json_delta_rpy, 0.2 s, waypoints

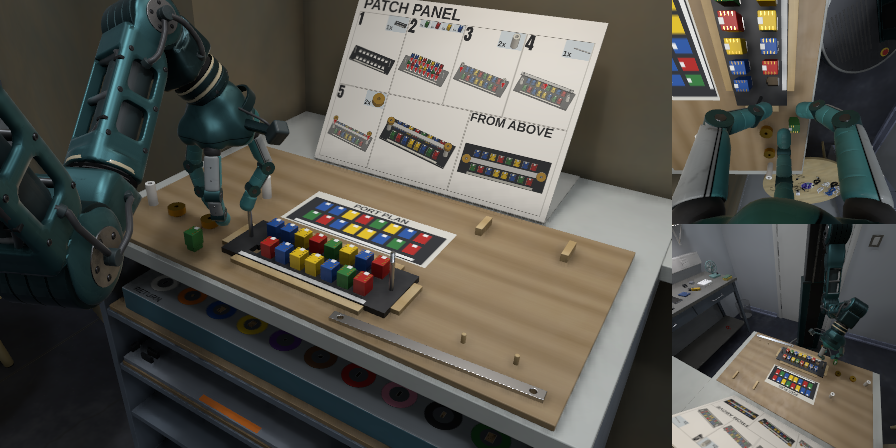R 496 -77 85, 0 0 -100, -53 85 0, 33, tips 0 -25 153, 22 12 153, -21 12 152. Base. Camera -178 -289 464, 86 9 -51, 10 -99 0

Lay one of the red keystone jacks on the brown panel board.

{"arm": {"position": {"x": -5.5, "y": -43.7, "z": -13.1}, "rotation": {"roll": -0.2, "pitch": 0.2, "yaw": -0.9}, "grip": 0.23, "index": {"index_x": 0.4, "index_y": 0.1, "index_z": 0.1}, "middle": {"middle_x": -1.0, "middle_y": 0.0, "middle_z": 0.0}}}
